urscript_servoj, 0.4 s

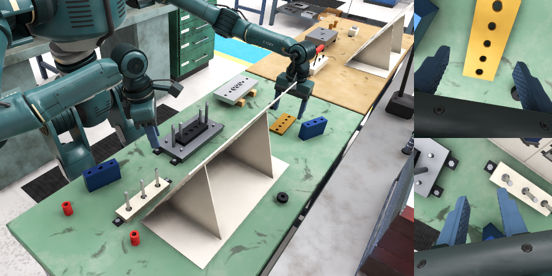R joints 61 38 -67 118 -114 94 28, 408 -105 146, 14 13 -98, 70 -71 1, 34. L joints 55 36 -46 58 -125 92 -77, 569 360 57, 0 0 -100, -100 -3 0, 76. Torso joints 480. Base. Camera 858 -526 644, -44 64 -63, 80 60 5
servoj([1.0586, 0.6709, -1.1754, 2.0662, -1.9972, 1.6356, 0.4837]) # right
rq_move(176) # right
servoj([0.9570, 0.6277, -0.8023, 1.0176, -2.1774, 1.6006, -1.3520]) # left
rq_move(79) # left
set_torso([0.480])
set_base([0.000, 0.000, 0.0000])

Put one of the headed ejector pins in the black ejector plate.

servoj([0.9848, 0.8983, -1.0886, 2.1236, -2.0322, 1.5452, 0.6023]) # right
